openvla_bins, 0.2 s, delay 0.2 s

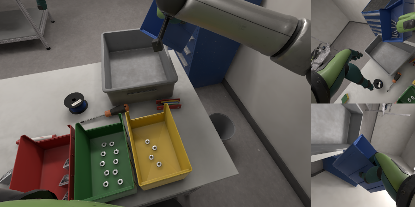R 84 -272 530, 64 -9 76, -68 -51 52, 0, tips 15 38 123, 19 51 125, 4 50 124, -12 50 122, -27 53 110. L -217 -243 346, 0 57 82, -8 82 -57, 96, tips 15 12 123, 21 -106 124, 4 -106 125, -13 -107 122, -28 -104 102. Camera 590, 0 -57 -82

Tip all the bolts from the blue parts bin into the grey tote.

125 122 134 144 134 105 0 128 128 128 128 128 128 128 128 128 128 128 128 128 128 128 128 128 128 128 128 128 255 128 128 128 128 128 128 128 128 128 128 128 128 128 128 128
